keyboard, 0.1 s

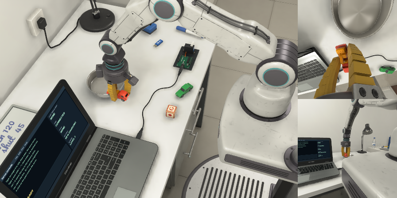R -138 991 858, 0 100 0, 45 0 89, 37. Camera 1072, -2 77 64, 100 3 0

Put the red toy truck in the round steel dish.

> a10 f1 w20 x16
